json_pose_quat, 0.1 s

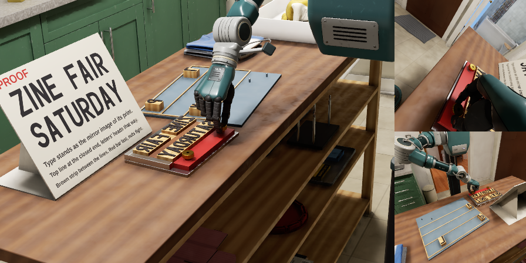R 359 -5 40, -1 0 -100, 0 100 0, 10, tips 14 28 124, 18 62 126, 6 43 68, -10 40 61, -21 40 55. Base. Camera -291 1236 664, 45 -79 -41, -88 -48 -5
{"arm": {"position": [0.359, -0.005, 0.040], "rotation": [0.003, 0.000, -1.000, -0.001], "gripper": 0.010, "thumb": [0.014, 0.028, 0.124], "index": [0.018, 0.062, 0.126], "middle": [0.006, 0.043, 0.068], "ring": [-0.010, 0.040, 0.061], "little": [-0.021, 0.040, 0.055]}, "base": [0.000, 0.000, 0.000]}

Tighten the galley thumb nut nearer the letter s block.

{"arm": {"position": [0.359, -0.004, 0.039], "rotation": [0.003, -0.093, -0.996, -0.002], "gripper": 0.000, "thumb": [0.017, 0.047, 0.118], "index": [0.019, 0.042, 0.118], "middle": [0.006, 0.043, 0.066], "ring": [-0.010, 0.041, 0.058], "little": [-0.021, 0.040, 0.053]}}
